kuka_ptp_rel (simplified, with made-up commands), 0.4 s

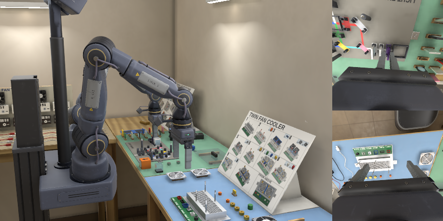R joints -14 6 -35 108 -18 61 -13, 360 -369 161, 0 0 -100, 0 100 0, 110. L joints 14 30 1 99 -27 49 4, 462 324 53, 1 0 -100, 1 100 0, 12. Torso joints 470. Base. Camera -68 -1518 605, 30 93 -21, 95 -31 0

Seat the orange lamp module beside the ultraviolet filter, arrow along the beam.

R: PTP_REL {A1 0.00, A2 0.05, A3 0.01, A4 -0.04, A5 0.02, A6 0.01, A7 0.01}
L: PTP_REL {A1 -10.79, A2 -4.86, A3 0.71, A4 9.85, A5 -1.34, A6 -0.55, A7 14.11}
L: GRIP(51.7)
